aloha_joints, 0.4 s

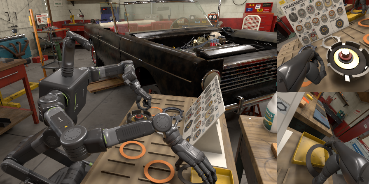R joints 99 50 -74 68 -132 69 -132, 715 -453 80, 13 -12 -98, 87 -46 17, 96, tips 15 -20 118, 21 113 121, 4 113 122, -12 109 120, -28 104 102. L joints 103 40 -84 122 62 -69 82, 490 34 62, -6 -30 -95, -98 18 0, 0, tips 17 -40 106, 19 -50 107, 7 -44 68, -10 -41 60, -21 -41 55. Torso joints 147. Base. Camera 589 -1014 642, -11 91 -40, 99 11 -3
[1.796, 0.706, -1.467, 2.130, 1.075, -1.211, 1.432, 0.00, 0.017, -0.040, 0.106, 0.019, -0.050, 0.107, 0.007, -0.044, 0.068, -0.010, -0.041, 0.060, -0.021, -0.041, 0.055, 1.723, 0.871, -1.298, 1.183, -2.312, 1.203, -2.307, 1.00, 0.015, -0.020, 0.118, 0.021, 0.113, 0.121, 0.004, 0.113, 0.122, -0.012, 0.109, 0.120, -0.028, 0.104, 0.102, 0.147, 0.000, 0.000, 0.000]

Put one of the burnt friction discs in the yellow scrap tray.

[1.797, 0.707, -1.467, 2.132, 1.075, -1.211, 1.433, 0.00, 0.018, -0.042, 0.105, 0.020, -0.048, 0.106, 0.007, -0.044, 0.069, -0.010, -0.041, 0.061, -0.021, -0.040, 0.055, 1.748, 0.700, -1.303, 0.854, -2.332, 1.074, -2.397, 1.00, 0.015, -0.017, 0.120, 0.021, 0.109, 0.122, 0.004, 0.111, 0.123, -0.012, 0.108, 0.120, -0.028, 0.104, 0.102, 0.147, 0.000, 0.000, 0.000]
